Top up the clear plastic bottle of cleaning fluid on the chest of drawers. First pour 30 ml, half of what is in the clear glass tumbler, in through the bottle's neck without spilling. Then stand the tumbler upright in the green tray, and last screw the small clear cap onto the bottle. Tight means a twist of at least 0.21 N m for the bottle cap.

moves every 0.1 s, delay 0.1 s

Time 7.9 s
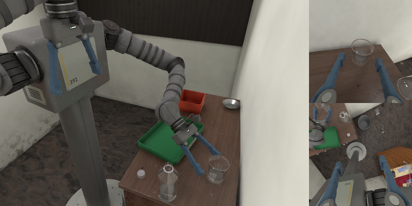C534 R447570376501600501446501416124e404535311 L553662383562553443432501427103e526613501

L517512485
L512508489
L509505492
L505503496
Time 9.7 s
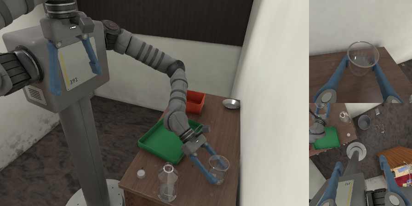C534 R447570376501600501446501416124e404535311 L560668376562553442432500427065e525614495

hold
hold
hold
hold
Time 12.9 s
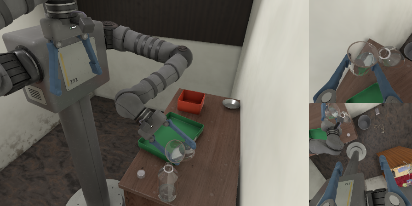C534 R447570376501600501446501416124e404535311 L525635372576554464438577485065e526585460

hold
hold
hold
hold
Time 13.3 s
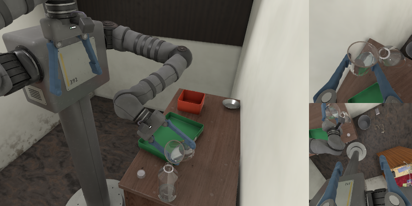C534 R447570376501600501446501416124e404535311 L524634371577554465439578486065e526585459

L500500500
hold
hold
hold
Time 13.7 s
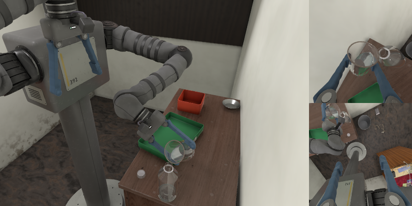C534 R447570376501600501446501416124e404535311 L524634371577554465439578486065e526585459

hold
hold
hold
hold
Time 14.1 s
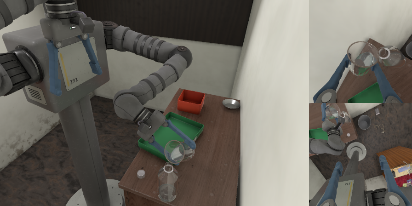C534 R447570376501600501446501416124e404535311 L524635371577554465439578486065e526585459

hold
hold
L500499500501500498500
L500499501503500497500
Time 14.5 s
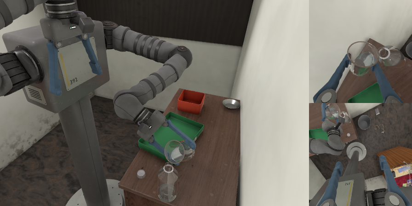C534 R447570376501600501446501416124e404535311 L524634371577553465439578486065e526585459

L500499501504500496500
L500499501505500495500
L500499501505500495500
L499499500505500495500
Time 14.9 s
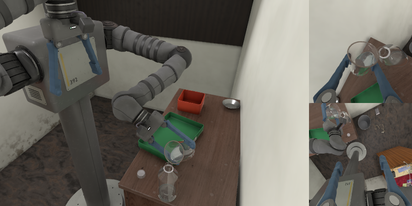C534 R447570376501600501446501416124e404535311 L524634372580551467444582490065e525585457

L499498500505501495500
L499498500505501495500
L500498500504500496500
L500499500503500497500
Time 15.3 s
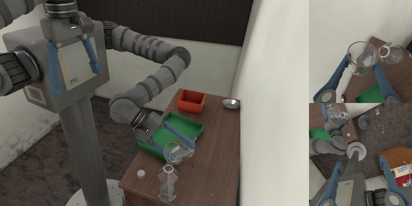C534 R447570376501600501446501416124e404535311 L524634372582548469448585495065e524584455

L500499500502500498500
L500499500502500498500
hold
L500499500502500499500
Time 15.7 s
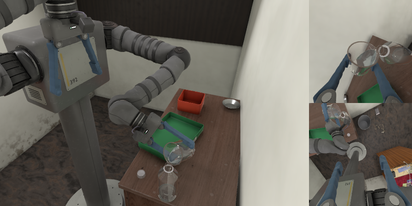C534 R447570376501600501446501416124e404535311 L524634372583547471450587497065e523584453

L500499500502500499500
hold
L499499500501500498500
L500498500
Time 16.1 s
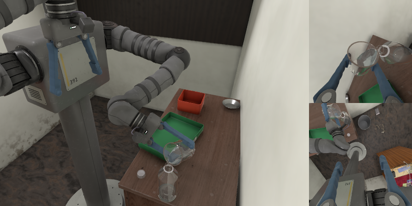C534 R447570376501600501446501416124e404535311 L524634372584547471451587499065e523584453

L500498500501500498500
hold
L500499500501500499500
L500499501501500499500
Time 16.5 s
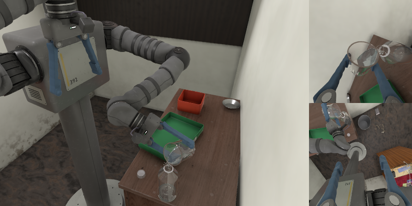C534 R447570376501600501446501416124e404535311 L524633372585545472453588499065e522584452

hold
L499499500501500499500
hold
L500499500501500499500
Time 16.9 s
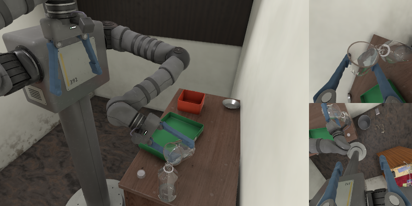C534 R447570376501600501446501416124e404535311 L524633372585545472454589500065e522584452

L500498500
L500498500501500499500
L500498500501500499500
hold
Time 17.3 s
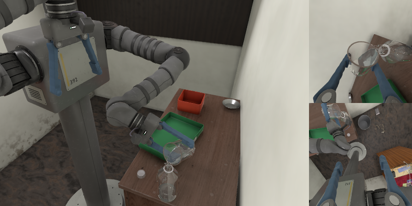C534 R447570376501600501446501416124e404535311 L524633372585544473454589501065e522583451

L501499501501500499500
hold
L500499500502500499500
hold
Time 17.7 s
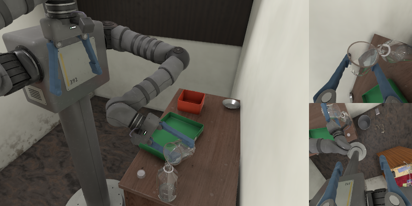C534 R447570376501600501446501416124e404535311 L524632372586544473455589502065e522583451

L499499499
L500499500501500499500
L499499500
L500499500501500499500
